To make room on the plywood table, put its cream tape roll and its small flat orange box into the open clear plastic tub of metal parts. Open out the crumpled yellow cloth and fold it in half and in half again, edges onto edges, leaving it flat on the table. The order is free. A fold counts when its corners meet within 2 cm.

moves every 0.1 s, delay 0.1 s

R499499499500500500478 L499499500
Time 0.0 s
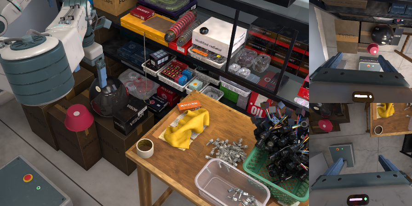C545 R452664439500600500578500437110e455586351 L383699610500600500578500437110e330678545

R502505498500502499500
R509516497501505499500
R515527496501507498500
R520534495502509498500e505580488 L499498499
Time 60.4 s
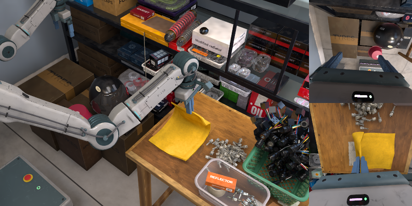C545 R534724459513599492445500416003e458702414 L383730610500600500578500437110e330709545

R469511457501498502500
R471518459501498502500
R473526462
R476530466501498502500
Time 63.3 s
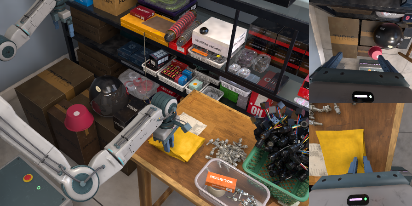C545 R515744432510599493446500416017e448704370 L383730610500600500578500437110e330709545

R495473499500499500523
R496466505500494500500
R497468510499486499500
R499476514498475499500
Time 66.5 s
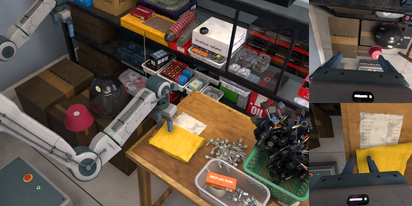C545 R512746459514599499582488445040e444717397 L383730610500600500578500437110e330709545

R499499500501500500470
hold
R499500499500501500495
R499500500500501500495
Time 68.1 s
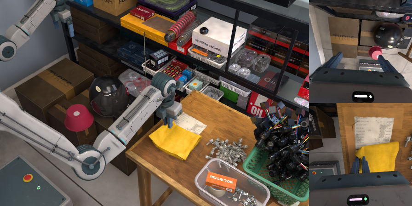C545 R516739457509600502582493443007e449712395 L383730610500600500578500437110e330709545

R529481480505500506500
R531488478505500506500
R531497477505501506500
R530505478505501506500
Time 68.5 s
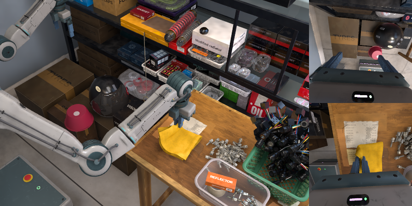C545 R525732450502600507582502443007e456704393 L383730610500600500578500437110e330709545

R528514479505501506500
R525520482505501506500
R520522485504501505500
R514522489503500505500
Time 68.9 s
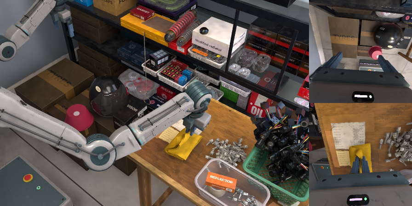C545 R535736444494599513581512443007e460698395 L383730610500600500578500437110e330709545

R508515493502500503500
hold
hold
hold
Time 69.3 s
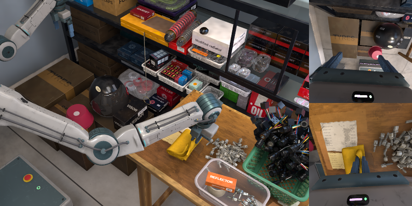C545 R540742441490598516580518443007e461696398 L383730610500600500578500437110e330709545

hold
hold
R496495502503500504500
R494493504506500508500
R492496505506500508500
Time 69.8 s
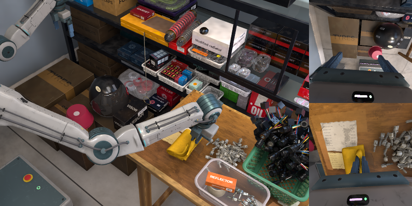C545 R539742441488598517580520443007e461696398 L383730610500600500578500437110e330709545

R492501505
R493503504502500502500
hold
hold
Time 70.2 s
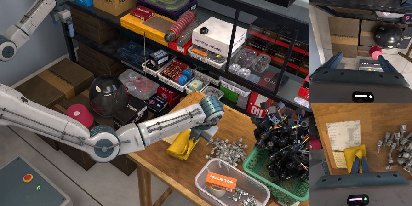C545 R537742442482596522579527444006e462695400 L383730610500600500578500437110e330709545

hold
R500499499500500500506
R502498498500500500514
R503498497
R503498497500500500522
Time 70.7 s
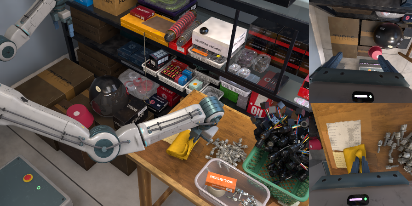C545 R538742442482596522578527444006e462695400 L383730610500600500578500437110e330709545

R503498497
R503496496
R504486495
R504474493500500499500
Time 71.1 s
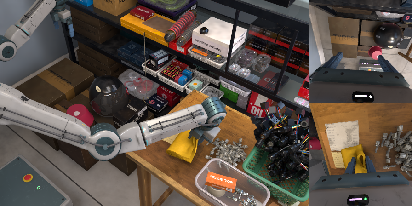C545 R539742441482596522578528444028e463694401 L383730610500600500578500437110e330709545

R498460492499501495500
R490452493498501490500
R478450494497502484500
R468453497497502480500
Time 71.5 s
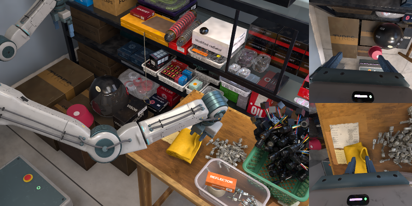C545 R540732439486597521579523443028e463692395 L383730610500600500578500437110e330709545

R466461499497501480500
R470469500498501484500
R480481501499500490500
hold
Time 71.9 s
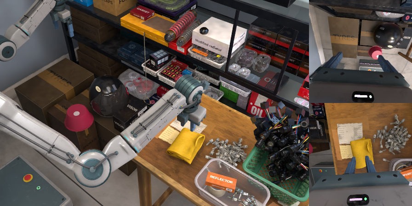C545 R530718438509598517581503441028e458691374 L382730610500600500578500437110e330709545

R496497501
hold
hold
hold
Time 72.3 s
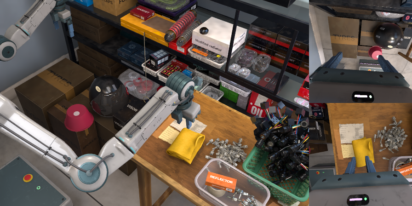C545 R528717439513598517581500441028e458689370 L383730610500600500578500437110e330709545

hold
R504507496500499503507
R510518491499497507500
R518532486499494511500
R522540483498493514500
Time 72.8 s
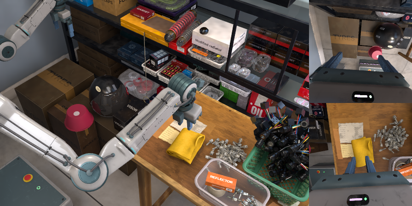C545 R529719437510598517582502442028e458690372 L382730610500600500578500437110e330709545

R521543483498492514500
R517541485498493513500
R510536490499495508500
R505531494
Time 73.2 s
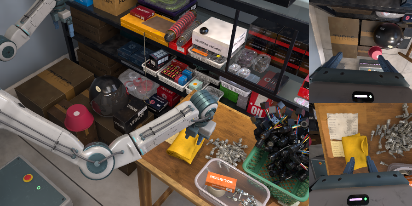C545 R537733432492599515585515449035e460694385 L383730610500600500578500437110e330709545

R501527497
R500523498499500500491
R499516499
R498507500500500500483
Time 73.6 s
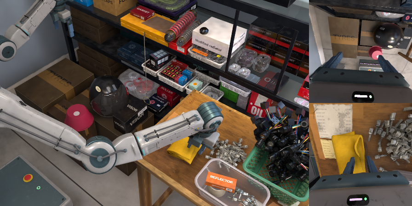C545 R539743430488598515585518451035e460695390 L382730610500600500578500437110e330709545

hold
R499500499500500499491
hold
R499501499500500500495
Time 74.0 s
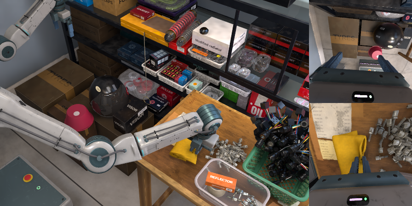C545 R538745431488598515585518451010e460696390 L382730610500600500578500437110e330709545

R499500499500500500495
R499500500
hold
hold
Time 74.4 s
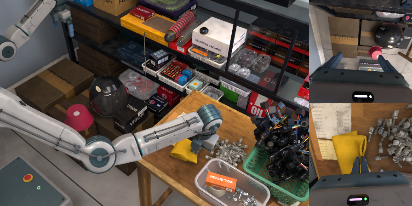C545 R538745431488598515585518451003e460696390 L382730610500600500578500437110e330709545

hold
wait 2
R495492502499500499500
R491483505
R486476508499500498500
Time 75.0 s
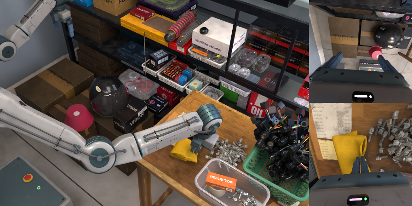C545 R538744431488598514585517451003e460696390 L383730610500600500578500437110e330709545

R482472510499501497500
R478473511498500497500
R476476512498500497500
R474482513498500496500
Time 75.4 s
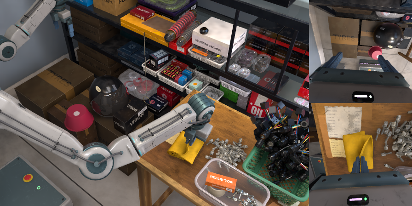C545 R532736434492599512586514451003e459697385 L382730610500600500578500437110e330709545

R473487515498500495500
R471493516497500495500
R471498516497500495500
R472504515497500495500
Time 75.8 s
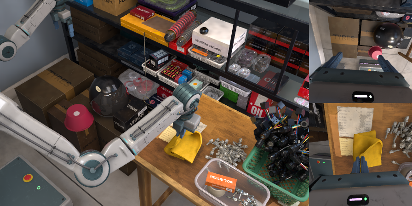C545 R524732439497600509586507450003e456698380 L383730610500600500578500437110e330709545

R474508515497500495500
R477510513
R481511510499500498500
R488507506
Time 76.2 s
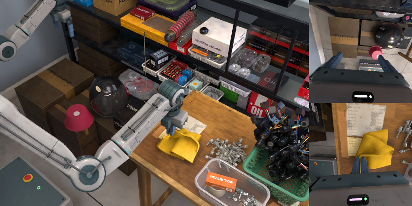C545 R516735444502600506587501450003e452703378 L383730610500600500578500437110e330709545

R493503503500500499500
hold
R498498500
hold
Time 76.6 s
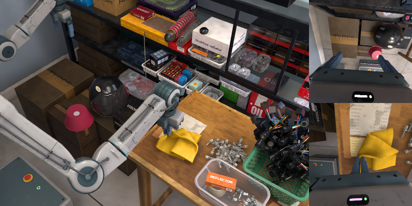C545 R513737445503600506587500450003e451705378 L383730610500600500578500437110e330709545

hold
R506493496500500501500
R513488491501500502500
R521484487502500503500
R525486484503500504500
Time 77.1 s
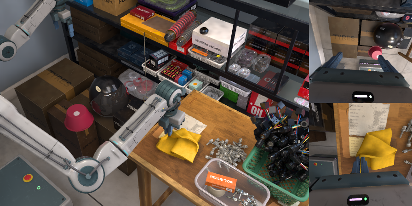C545 R515736444502600506587501450003e452703378 L383730610500600500578500437110e330709545

R527490483503500505500
R527495483503500506500
R526502484503500506500
R525508484503500505500
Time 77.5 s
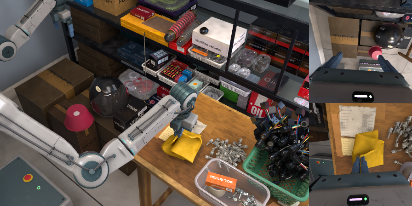C545 R524733439496599510586508450003e456699380 L383730610500600500578500437110e330709545

R523514485503500504500
R521518487502500503500
R516519490502500503500
R511518493
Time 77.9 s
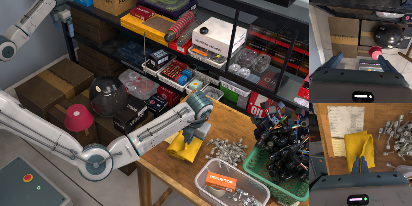C545 R533737434490599513586515451003e459697385 L383730610500600500578500437110e330709545

R506512495501500501500
hold
hold
hold
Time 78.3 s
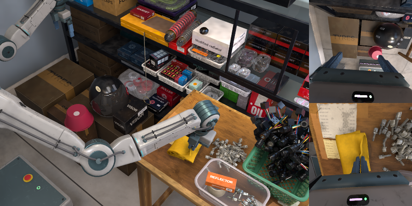C545 R536742432488598515585518451003e459696388 L383730610500600500578500437110e330709545

R500498499500500500510
R502498498500500500519
R503498497
R504498497500500500527
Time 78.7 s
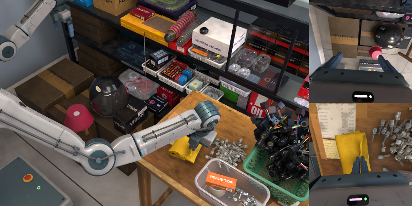C545 R537742432488598515585518451003e460696388 L383730610500600500578500437110e330709545

R504498496
R504496497500500500521
R503488500
R503478504
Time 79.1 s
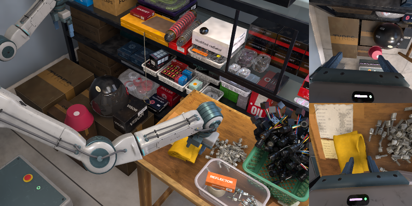C545 R538742431488598515585518451041e460695390 L383730610500600500578500437110e330709545

R503470507
R503469507
R501478505
hold
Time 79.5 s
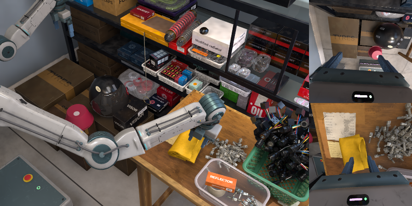C545 R540733433488598515585518451041e462693392 L383730610500600500578500437110e330709545

hold
R499497500
hold
hold
hold
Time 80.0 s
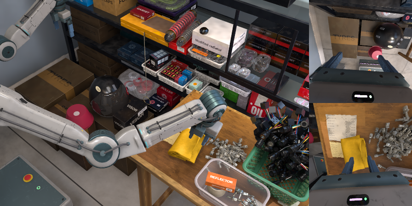C545 R540732433488598515585518451041e463692393 L383730610500600500578500437110e330709545

R499509501499497500505
R500520501499494501500
R501529502499494502500
R501530501500495502497
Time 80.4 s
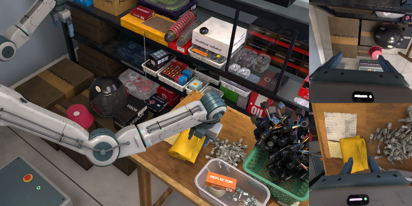C545 R540736433487598514587518454046e463692394 L382730610500600500578500437110e330709545

R500528501
R499523500500499500488
R498515499
R498507498499500499492
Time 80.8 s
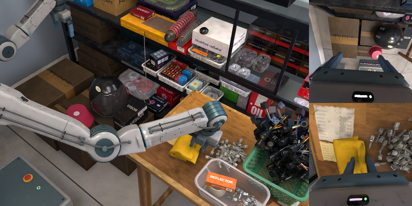C545 R541745434484598513588520457034e463694399 L383730610500600500578500437110e330709545

R498503499
R499504499500500500490
R499504499500500500500
R499504499500500500491
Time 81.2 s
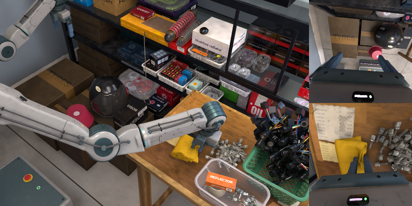C545 R540745434485598513588520457017e463694399 L382730610500600500578500437110e330709545

R500504499
R500505499499500499495
R499504499499500499495
hold
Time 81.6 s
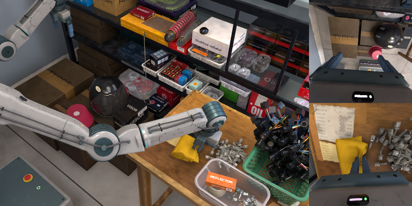C545 R541745434485598514588520457009e463694399 L382730610500600500578500437110e330709545

R499505498
hold
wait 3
R495495501
R491485503499500499500
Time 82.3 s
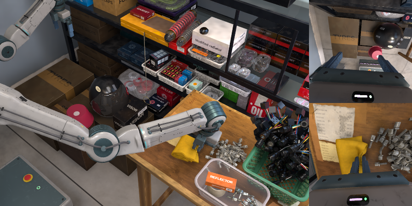C545 R541745434485598514588519457009e463694399 L382730610500600500578500437110e330709545

R486476506498500498500
R481471509498500497500
R476470511497500495500
R473473513498500495500
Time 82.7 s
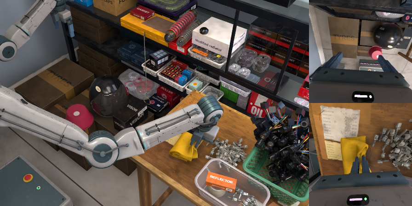C545 R538740435487598512589517457007e461696394 L383730610500600500578500437110e330709545

R471481514497500494500
R470487514497500494500
R470495513497500495500
R472499512498500495500
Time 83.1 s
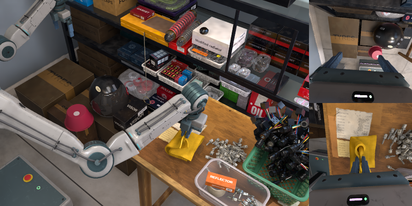C545 R529733440494599508590509456007e458699387 L382730610500600500578500437110e330709545

R475503511498500496500
R478505510499500496500
R485504507
R491501504
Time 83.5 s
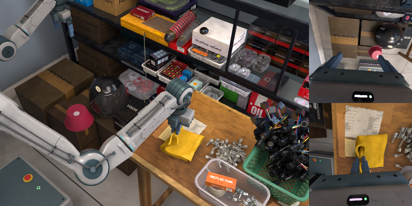C545 R520734444499600506590503456007e454702383 L383730610500600500578500437110e330709545

hold
hold
hold
hold
hold
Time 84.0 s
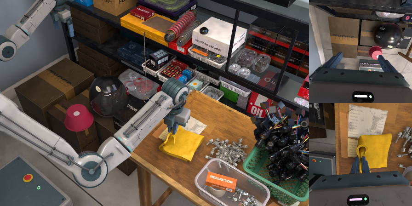C545 R518734445500600506590503456007e453703383 L383730610500600500578500437110e330709545

hold
hold
R499498499499500499500
hold
hold
R499499500
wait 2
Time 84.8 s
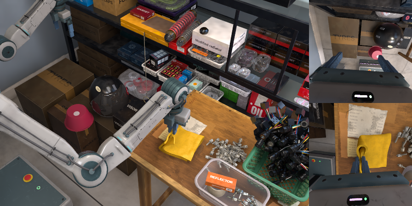C545 R518734445501600505590502456007e453703383 L383730610500600500578500437110e330709545

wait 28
R500498499
R507497496500500501500
R515496492501500501500
R522497488501500502500
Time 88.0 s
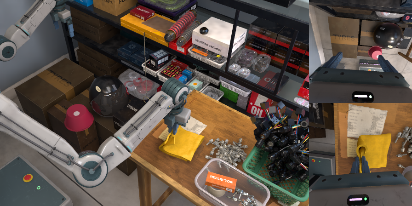C545 R519734444500600505590502456007e453703383 L383730610500600500578500437110e330709545

R524499487501500502500
R524503487502500503500
R522506488502500503500
R518509490502500503500
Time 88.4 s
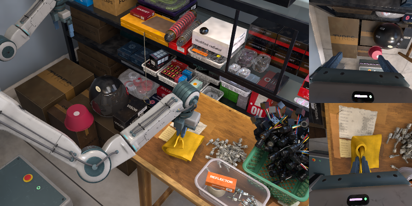C545 R527735441497600507590505456007e456700386 L383730610500600500578500437110e330709545

R514510492502500503500
R508508495
hold
R500500499500500500500
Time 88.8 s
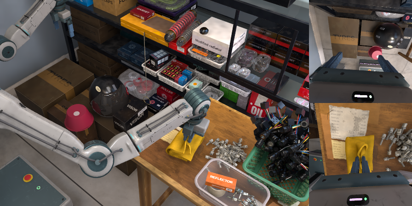C545 R532738438493599509589510456007e458699389 L383730610500600500578500437110e330709545

hold
hold
R502501498501500502500
R505504497502500503500
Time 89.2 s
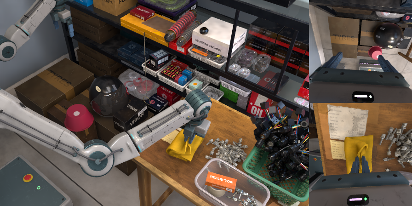C545 R533739438493599509589510456007e458699389 L383730610500600500578500437110e330709545

R506508496502500505500
R505509497502500505500
R502507498
R500502499501500502500
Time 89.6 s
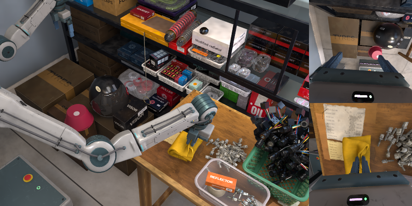C545 R535742437487599511589516457007e459698393 L383730610500600500578500437110e330709545

hold
hold
R499498500
hold
R500499500500500500506
